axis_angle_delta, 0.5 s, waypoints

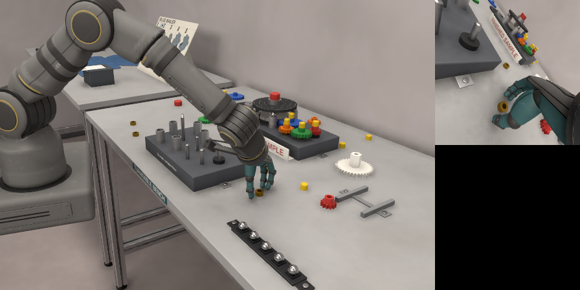R 534 -151 14, 0 0 -100, 82 57 0, 42, tips 13 12 104, 18 67 105, 3 67 105. Base. Camera 205 -860 457, 28 87 -40, 95 -31 0

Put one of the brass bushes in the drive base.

position: 0.0 0.0 0.0; rotation: 0.51 -0.08 -0.85 0.1; gripper: 2.8; thumb: 0.0 0.7 0.0; index: 0.0 -0.9 0.0; middle: 0.0 -0.7 0.0
